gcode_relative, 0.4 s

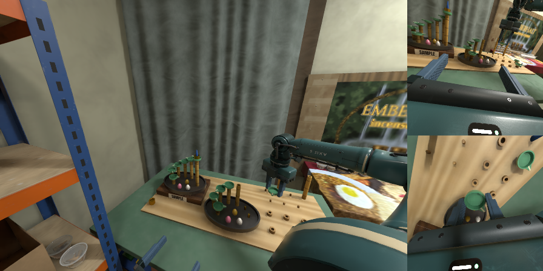R 291 -571 146, 1 0 -100, -99 17 -1, 43. L 344 -157 111, 33 -94 7, -94 -34 0, 110. Base. Head -38 18. Camera 103 -57 531, 75 -58 -31, -61 -79 0

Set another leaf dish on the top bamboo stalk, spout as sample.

T1 G91 G1 X22.2 Y14.1 Z23.6 A0.2 B0.2 C-13.3 S40.0
